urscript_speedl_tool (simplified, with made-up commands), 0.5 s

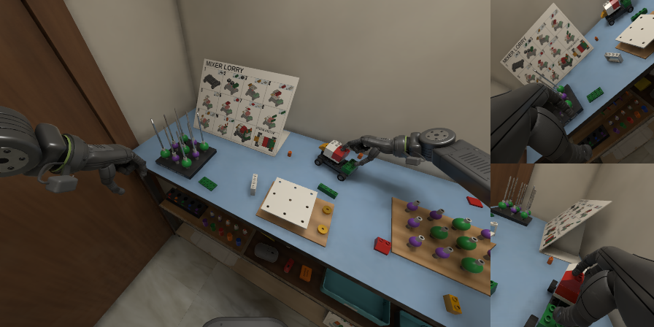R 357 435 454, -45 89 8, -58 -36 73, 31, tips 13 13 105, 13 77 105, 5 37 62, -8 33 56, -18 33 50. L -249 324 261, 0 100 0, -50 0 -87, 28, tips 12 -11 104, 12 -68 105, 5 -36 62, -8 -33 55, -18 -32 50. Base. Head 0 46. Camera 527, 0 72 70, 100 0 0

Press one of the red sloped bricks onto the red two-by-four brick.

right: speedl(in_tool([0.009, 0.011, -0.028, 0.00, 0.00, 0.00]), a=5)
right: rq_move(203)
right: set_thumb([0.000, 0.000, 0.000])
right: set_index([0.003, -0.020, -0.003])
right: set_middle([0.000, 0.000, 0.000])
right: set_ring([0.000, 0.000, 0.000])
right: set_little([0.000, 0.000, 0.000])
left: speedl(in_tool([0.000, 0.000, 0.000, 0.00, 0.00, 0.00]), a=5)
left: rq_move(166)
left: set_thumb([0.000, 0.000, 0.000])
left: set_index([0.000, 0.000, 0.000])
left: set_middle([0.000, 0.000, 0.000])
left: set_ring([0.000, 0.000, 0.000])
left: set_little([0.000, 0.000, 0.000])
set_base([0.000, 0.000, 0.000])
set_head([0.00, 0.00])
